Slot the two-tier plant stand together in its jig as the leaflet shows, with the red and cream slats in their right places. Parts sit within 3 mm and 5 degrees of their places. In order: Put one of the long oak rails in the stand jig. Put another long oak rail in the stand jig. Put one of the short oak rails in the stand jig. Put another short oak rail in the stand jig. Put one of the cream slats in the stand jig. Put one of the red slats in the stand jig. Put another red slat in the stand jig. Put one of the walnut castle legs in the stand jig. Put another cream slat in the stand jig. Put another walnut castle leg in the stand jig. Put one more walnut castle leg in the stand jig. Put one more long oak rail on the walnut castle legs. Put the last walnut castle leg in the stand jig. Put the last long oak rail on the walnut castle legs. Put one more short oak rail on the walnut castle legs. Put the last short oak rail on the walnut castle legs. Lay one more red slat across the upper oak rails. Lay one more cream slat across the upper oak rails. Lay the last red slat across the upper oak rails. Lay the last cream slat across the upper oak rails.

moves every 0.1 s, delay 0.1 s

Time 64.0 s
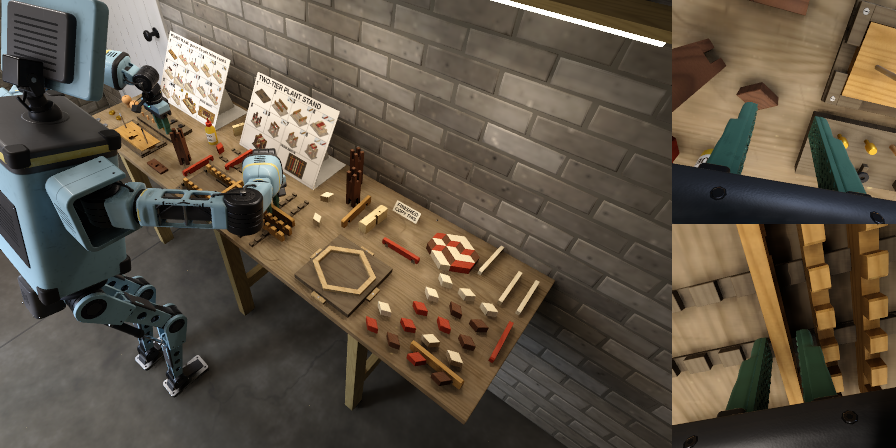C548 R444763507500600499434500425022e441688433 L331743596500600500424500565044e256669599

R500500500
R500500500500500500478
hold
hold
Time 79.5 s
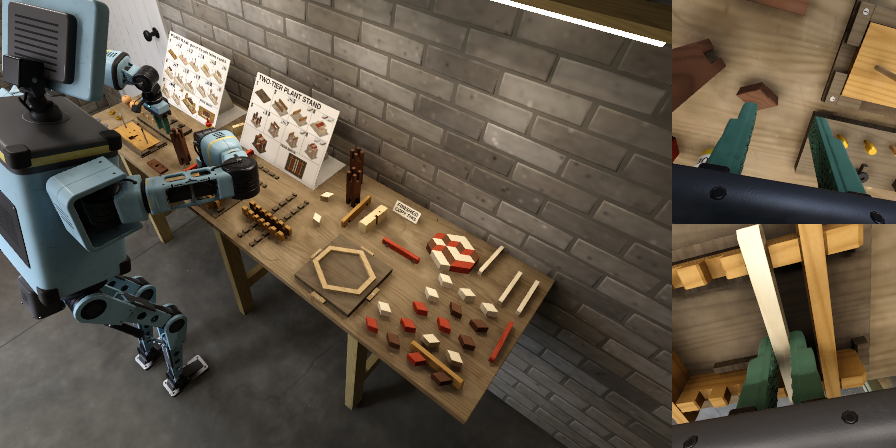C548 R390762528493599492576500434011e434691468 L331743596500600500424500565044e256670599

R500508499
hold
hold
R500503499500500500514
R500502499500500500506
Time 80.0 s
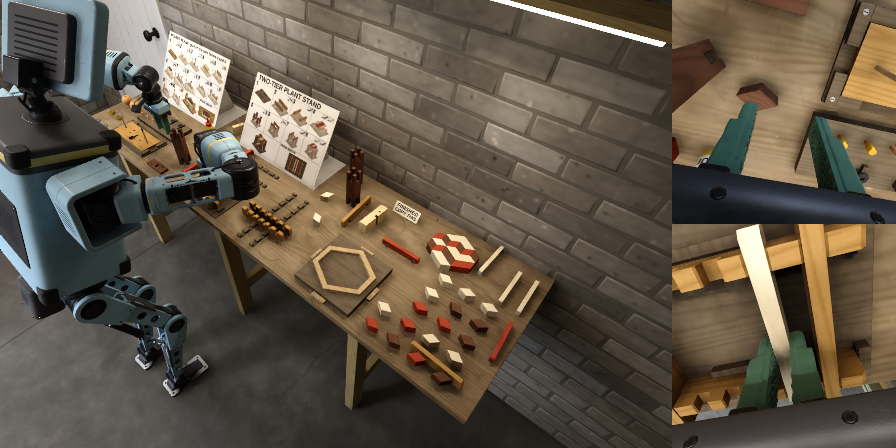C548 R390763528494600493576500435011e434692468 L331743596500600500424500565044e256670599

hold
R500497500
R500489500
R502480502
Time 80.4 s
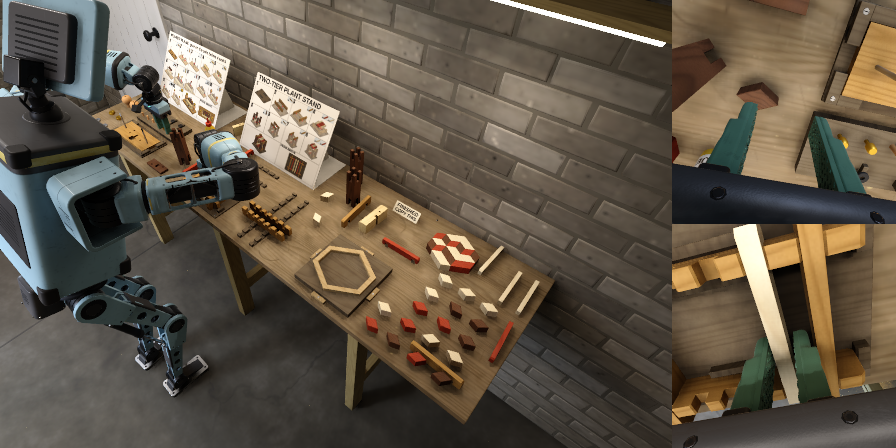C548 R390763527494600493576500435017e434692467 L331743596500600500424500565044e256670599

R503473511502500499500
R504471522503500497500
R506473534504500496500
R507479541504500496500
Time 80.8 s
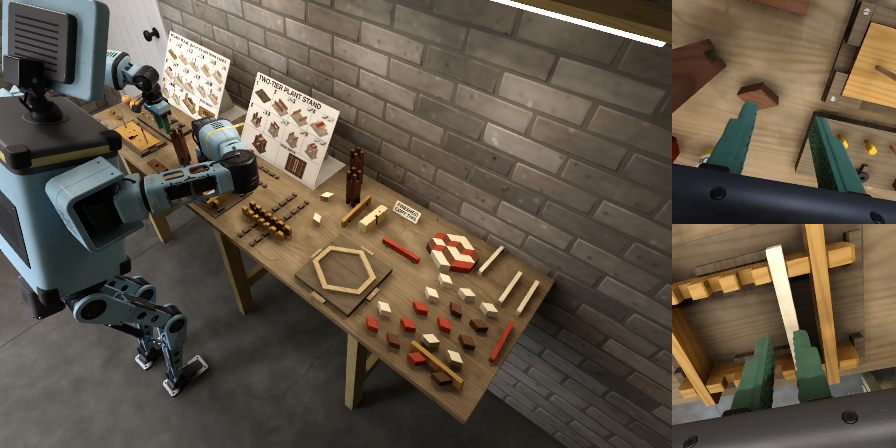C548 R392751534496600496576500435017e433687469 L331743596500600500424500565044e256670599

R508484546505500496500
R508488547505500496500e483491528
R509492548505500495500e480492529
R509496548505500495500
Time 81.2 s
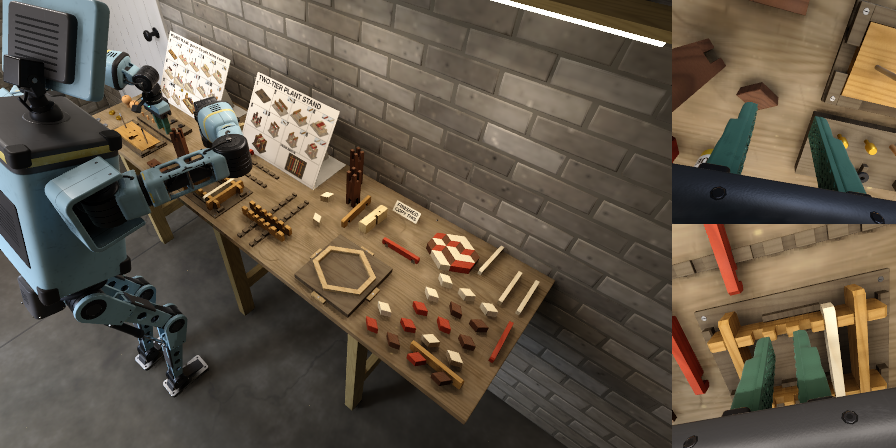C548 R395744553502600503576500434017e427683481 L331743596500600500424500565044e256670599

R508501542505500496500
R506506533505500497500
R505510522504500497500
R504512513
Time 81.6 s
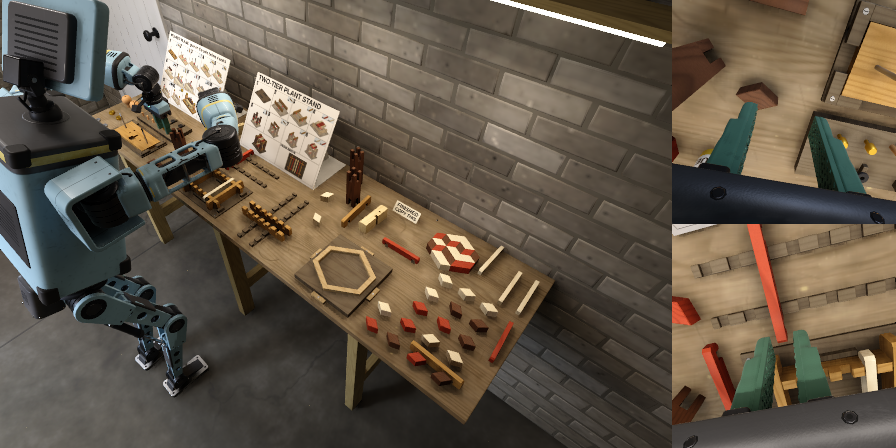C548 R398745570507599509575500434017e419682491 L331743596500600500424500565044e256670599

R502509506
R501503502501500499500
hold
R500500500
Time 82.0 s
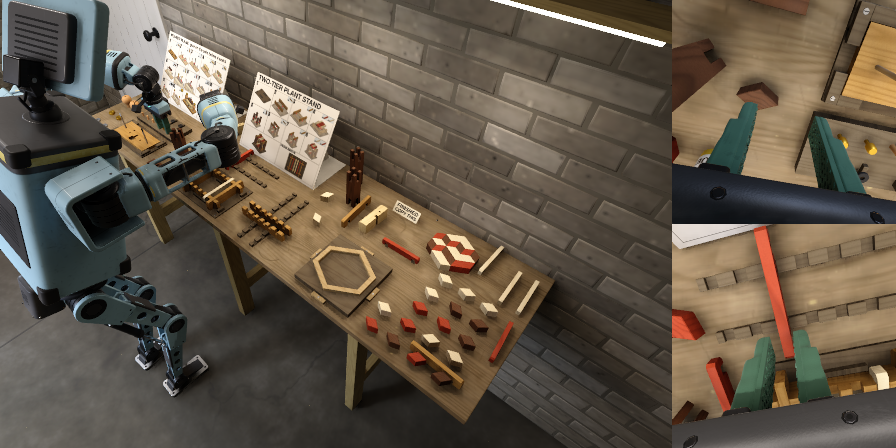C548 R399748572509599510576500434017e417684493 L331743596500600500424500565044e256670599

R501502501500500500504
R503509504
R504517507
R504523507
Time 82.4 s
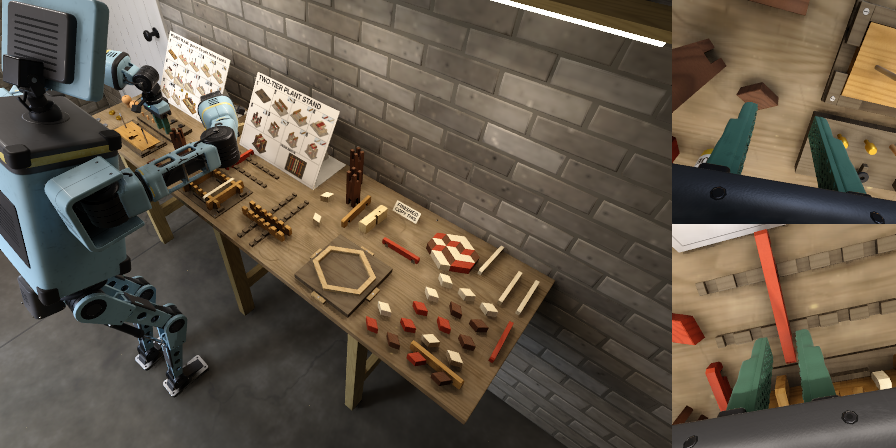C548 R400750573509599510576500434021e416685494 L331743596500600500424500565044e256670599

R504526507
R503524505
R501521502501500500500
R500516500
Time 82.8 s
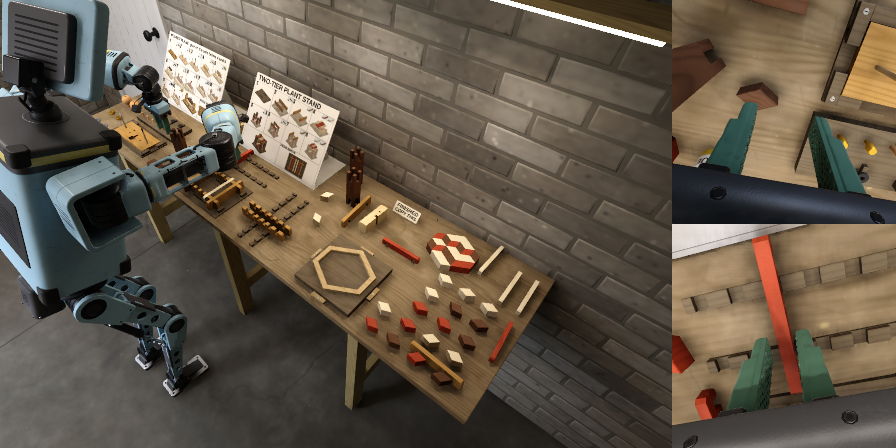C548 R401761576509599510576500434021e413691496 L331743596500600500424500565044e256670599

R500513499
R500507499
hold
hold
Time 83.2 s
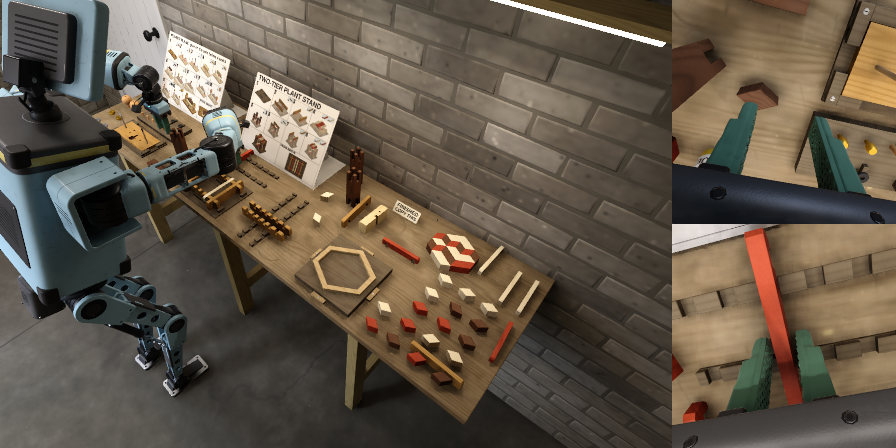C548 R401765576509599511575501434021e412694496 L331743596500600500424500565044e256670599

R500500500500500500479
hold
hold
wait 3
R500488500 L510496503
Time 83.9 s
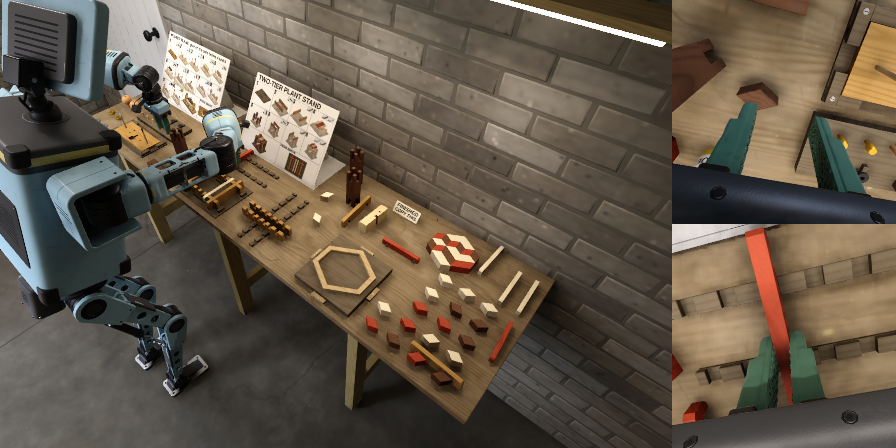C548 R401765576509599511575500434011e412694496 L331743596500600500424500565044e256670599

R500475500 L522491506
R503463501 L533485507
R505460497 L539483507499500501500
R500463483 L544483502497500503500
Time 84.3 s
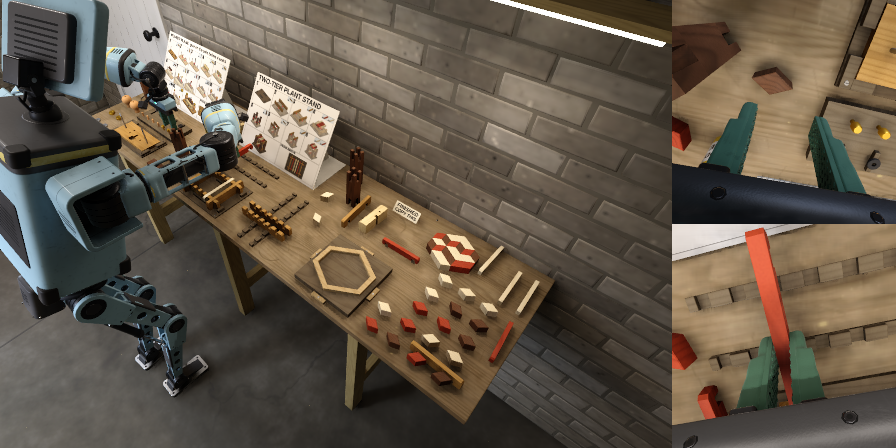C548 R401756576509599511575501434011e414689495 L339740598500600500424500565044e264668599

R492471466 L546486494494500505500
R486480456 L546492482492500507500
R482486454 L542500472491500508500
R480492454 L532512465491500508500e548510483
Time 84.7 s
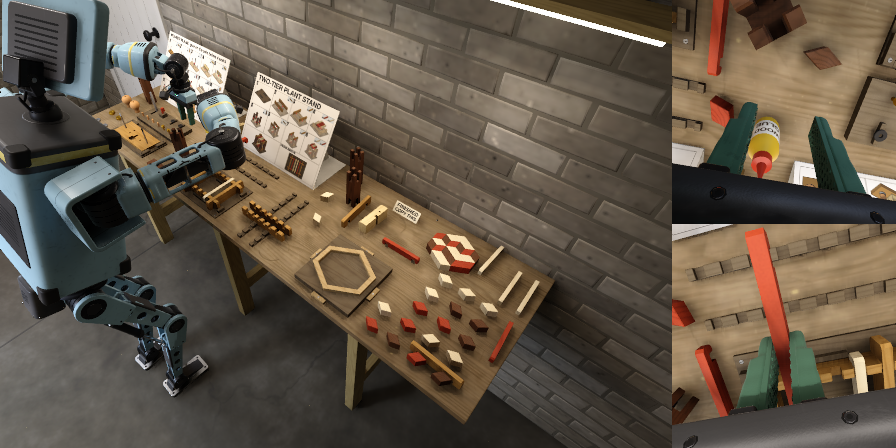C548 R399743564509599512576501434011e423681486 L358734596493599492424500565044e286668595

R480496454 L521522463492500507500
R479503454 L511526467495500504500
R479509457498501500500e510500483 L504526473
R483518466e506504489 L500523482500500500500
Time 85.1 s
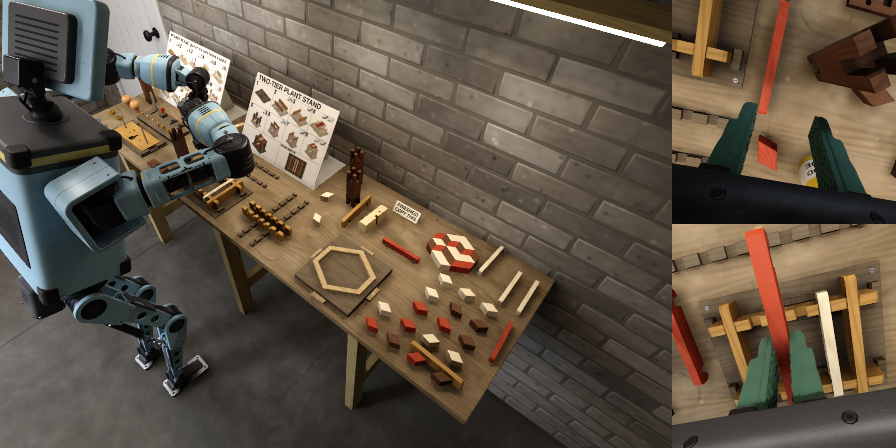C548 R391741544509599512576501434011e430679475 L369742581483597480424500566044e302674589

R488524477 L499520489
R493525486 L500511496
R497521493 L500504499
R499512498
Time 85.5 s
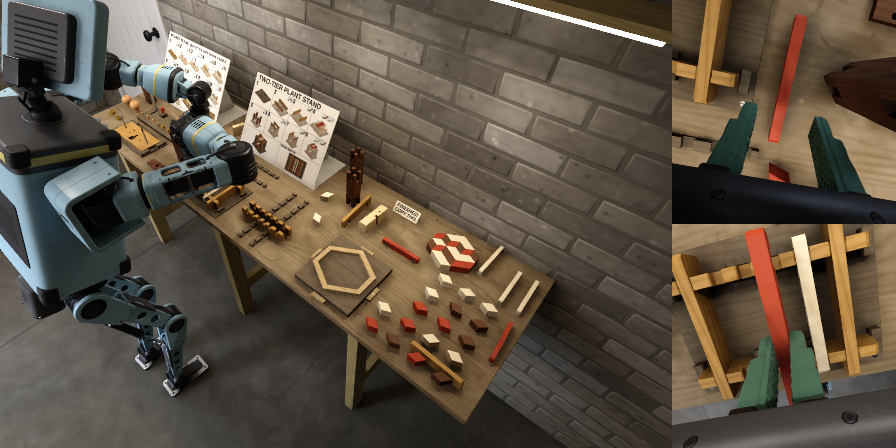C548 R385750533509599510575499434011e432683472 L369750575482596480424500566044e304677589

hold
R500500500
hold
R501501500
R502505500500499500500
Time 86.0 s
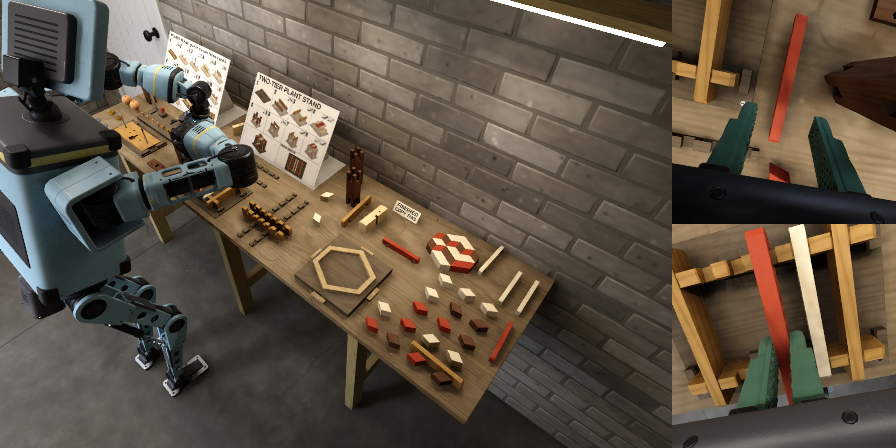C548 R385753532509599510575500434011e432685472 L369749575483597480424500566044e303677589

R502510501
R501511501500499500500
R500510501
R499506500
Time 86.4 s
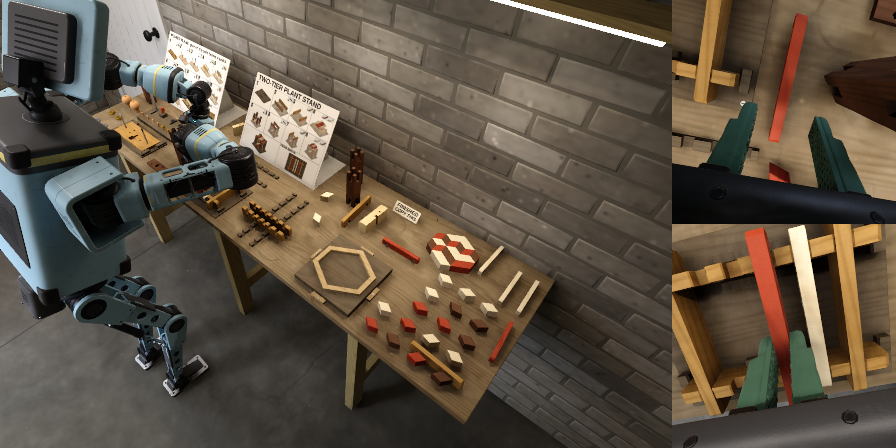C548 R386756533509599510576499435011e432686472 L369749575483597480424500566044e303677589

hold
hold
hold
R501503500
R501506500
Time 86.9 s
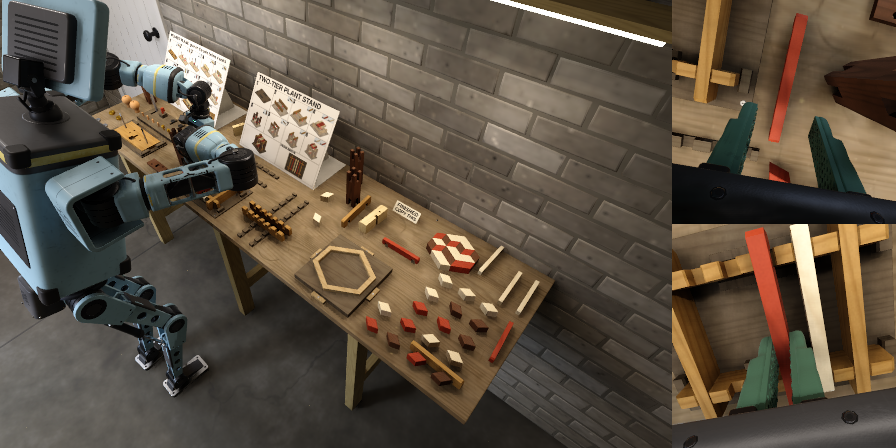C548 R385758533509599510576500435011e432687472 L369749575483597480424500566044e303677589

R501508499
R500508500
R500509500
R500508500
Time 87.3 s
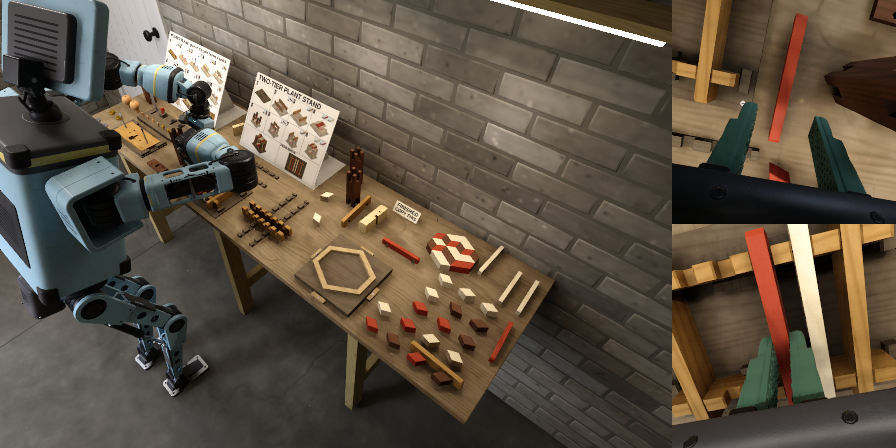C548 R386761533509599510576500435011e432689472 L369749575483597480424500566044e303677589

R500505500
hold
hold
hold
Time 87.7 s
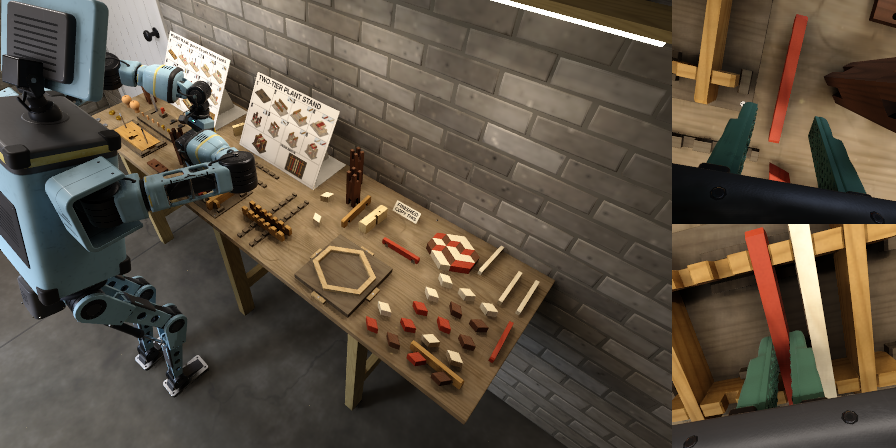C548 R386762533509599510576500435011e432690472 L369749575483597481424500566044e303677589

R501503500500501500514
R501502500500501500506
hold
R502497500
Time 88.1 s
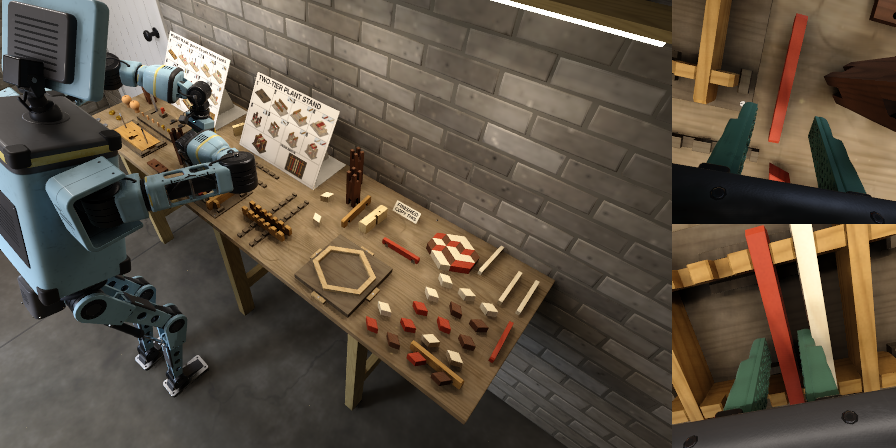C548 R386762533509599510575500434022e432690472 L369750575483597480424500566044e303677589

R501488500
R502477499
R512475494499506502500
R525479487498512504500
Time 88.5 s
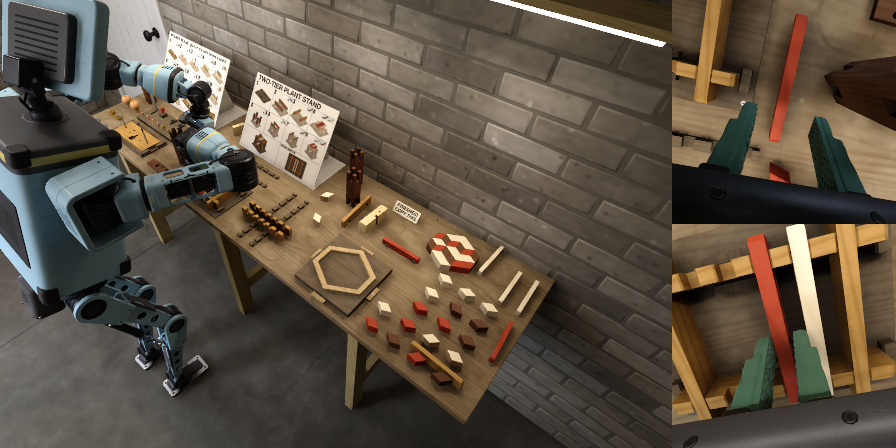C548 R386757533509599510575500434017e432687471 L369749575483597480424500566044e303677589

R536488482497515505500
R542496479496516505500
R543501477496517505500e511497462
R542502475496516504500
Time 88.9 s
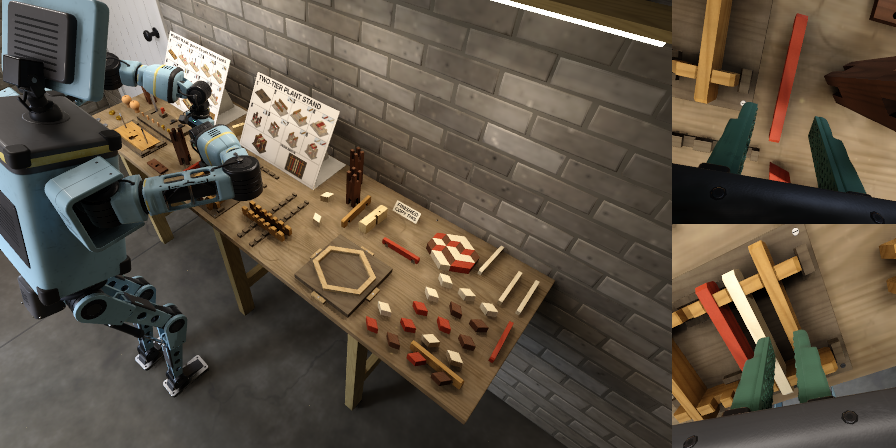C548 R400752526504600505560501420017e438685458 L369749575483597480424500566044e303677589

R543501475497512503500
R543500475498507502500
R543498475
R542495476
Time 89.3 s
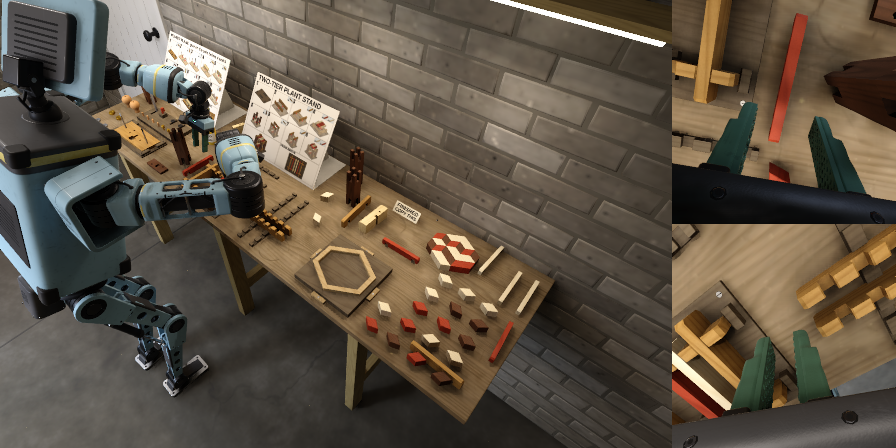C548 R419752515500600500545500411017e441684442 L369749575483597480424500566044e303677589

R539490477
R534486479
R528485482
R521486485e499491484
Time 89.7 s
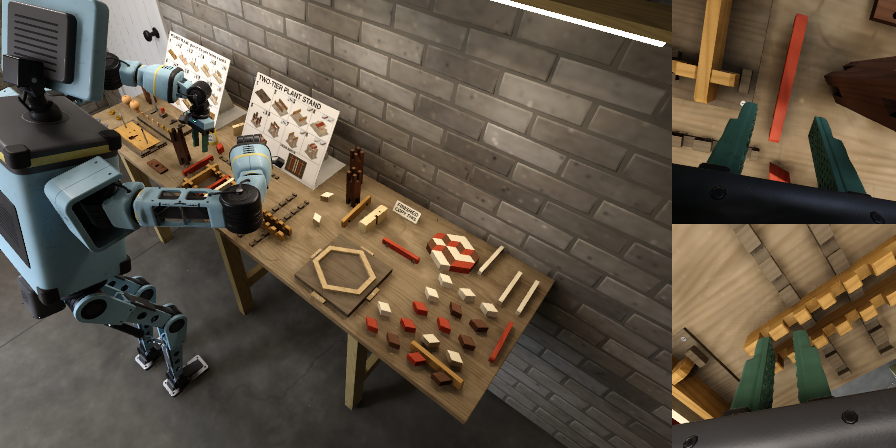C548 R435748505499600500544500410017e441683429 L369749575483597480424500566044e303677589

R511491491
hold
hold
R500500501
